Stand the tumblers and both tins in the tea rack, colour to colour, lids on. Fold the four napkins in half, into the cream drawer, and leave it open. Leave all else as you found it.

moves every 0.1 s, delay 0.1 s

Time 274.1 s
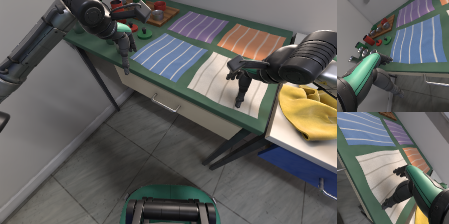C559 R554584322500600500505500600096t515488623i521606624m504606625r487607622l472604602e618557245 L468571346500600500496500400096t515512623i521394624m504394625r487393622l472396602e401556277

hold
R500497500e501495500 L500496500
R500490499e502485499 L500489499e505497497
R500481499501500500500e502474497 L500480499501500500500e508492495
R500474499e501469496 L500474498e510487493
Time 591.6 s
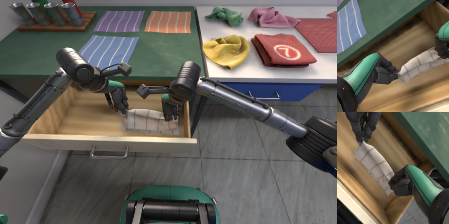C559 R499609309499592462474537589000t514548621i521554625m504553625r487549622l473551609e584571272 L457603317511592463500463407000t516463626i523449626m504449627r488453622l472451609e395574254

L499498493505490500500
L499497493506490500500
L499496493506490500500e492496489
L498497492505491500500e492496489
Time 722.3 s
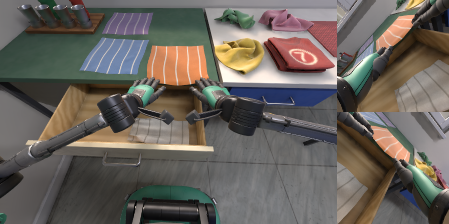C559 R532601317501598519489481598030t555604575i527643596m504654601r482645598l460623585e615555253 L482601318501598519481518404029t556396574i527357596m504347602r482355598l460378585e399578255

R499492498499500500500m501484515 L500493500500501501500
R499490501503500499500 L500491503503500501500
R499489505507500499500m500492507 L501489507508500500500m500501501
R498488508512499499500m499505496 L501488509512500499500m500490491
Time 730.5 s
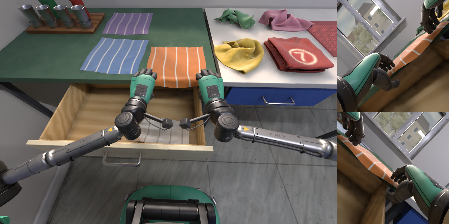C559 R530595338503571571486430570043t515519624i521576626m504575625r488576622l472577609e611562254 L484596339504570571480570431042t515481624i521424625m504425625r488424621l472422609e399581252

R500502505i501498500 L500502505
R500502505 L500502506
R501502505 L500502505
R501502505 L500502505i500502501
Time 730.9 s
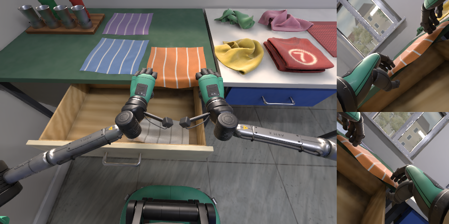C559 R530595339502570571486430570042t515519624i521575625m504575625r488576622l472577609e611563255 L484596341504570571480570432042t515482624i521425625m504425625r488424621l472422609e400581252

R501502506 L500502505i500501501
hold
hold
Ri500501500
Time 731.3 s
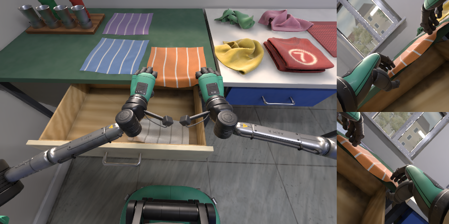C559 R530595341502570571486430570042t515519624i521576625m504575625r488576622l472577609e610563255 L484595342504570571480570432042t515482624i521425626m504425625r488424621l472422609e400581253

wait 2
R500500501t500501500i499499500m500499500r500499500l501499500 L499501502t500499500m500501500r500501500l500501500
R500497500t500502500i499497500m500498500r500498500l501498500 L499500502498499501500t500498500i500502500m500502500r500502500l500502500
R500495500500500499500t500504500i500498500r500495500l500495500 L499498501t500496500i500504499m500501500r500506500l500507500
R501494499t500509498i500496499m500497499r500495500l500495500 L500496499t501491499i500507499m500502500r500506500
R501495497t500501500i500499500m500499500r500498500l500498500 L500495497t500499500i500502500r500500501l501500500
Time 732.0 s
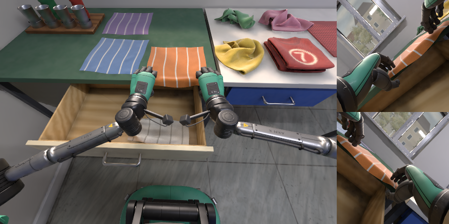C559 R530594340503571571486430570039t515521624i521574625m504574625r488573622l473575609e611562255 L484595342503571570480569431039t515480624i521426626m504426625r488427621l472425609e400581253

R501497495t500505500i500496500m500498500r500497500l500497500 L500496495t500498500i500502500r500502500l500502500
R500500495t500498501i500500501r500501500l500501500 L500498494t500493499i500504499m500503500r500503500l500503500
R499501496t500502500i500499500r500497500l500498500 L499500495t500501500i500501500m500500501r500502500l500502500
R499502498t500498500m500499500r500501500l500502500 L499502497t500497500i500503500m500501500r500503500l500503500
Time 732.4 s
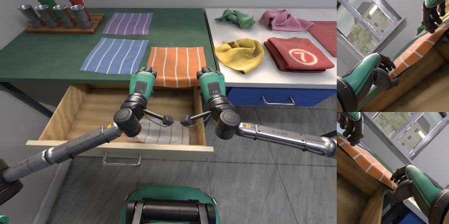C559 R531593339503571571486430570031t515525624i521571625m504572625r488570622l472571609e611562254 L484594340503571570480569430030t515474624i521430625m504428625r488431622l472429609e399580252

R499503499i500499500l500501500 L500503500t500504501i500498501m500501500r500497500l500497500
Lt500503501
R500501500499500500500 L500502500
hold
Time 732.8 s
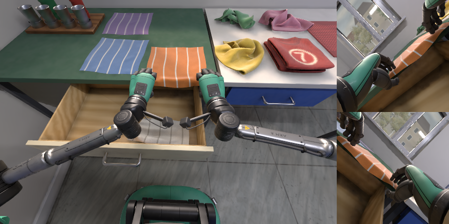C559 R531594338503571571486430570032t515524624i521571625m504571625r488571622l472573609e611562254 L483594340503571570480569431031t515475624i521430626m504430625r488430622l472428609e399581252

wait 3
R500501500i500499500 L500501501i500501499
hold
R500502500
L500501500
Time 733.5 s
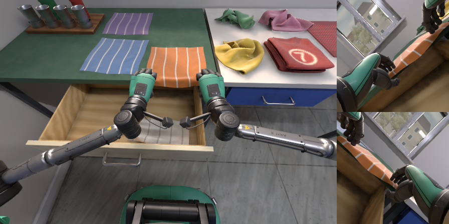C559 R531595338503571570486431571032t515524624i521571626m504571625r488571622l472573609e611562254 L483595340503571570480569431032t515477625i521429625m504430625r488429622l472427609e399581252

hold
R500502500
Ri500498499 Li500502500
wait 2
Ri501497500 Li500503501
hold
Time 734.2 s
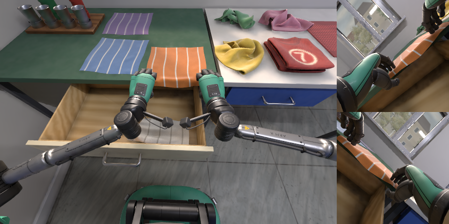C559 R531595338503571570486431571033t515524624i521572625m504571625r488571622l472573609e611562254 L483595339503571570480569431033t515477625i521429625m504430625r488429622l472427609e399581252

Ri500496500 Li500503500
L500502501
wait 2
Ri500496499 L500502501499500501500
R500502501 L500502502i500503499
R500502502i500495499 L500502503
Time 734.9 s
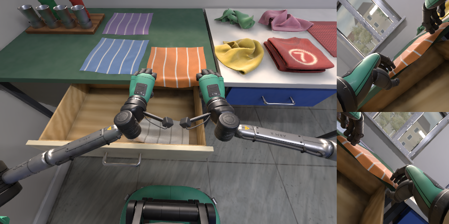C559 R531595338503571571486430570033t515524624i521571625m504571625r488571622l472573609e611562254 L483595340503571570480569431032t515477625i521429626m504430625r488429622l472427609e399581252

R500502503i500495500 L500502504
L500502504
R500503503 L500502505
R500503503 L500502505
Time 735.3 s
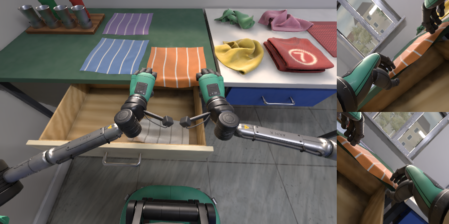C559 R530594339503571571486430570032t515524624i521569625m504571625r488571622l472573609e611563255 L484594341502571570480569431031t515477625i521431625m504430625r488429622l472427609e400581253

R500503504 L500502506i500500501
R501503504i500498500
Ri500499500 L499503505i500499501
R501503503i500501500 Li500498501
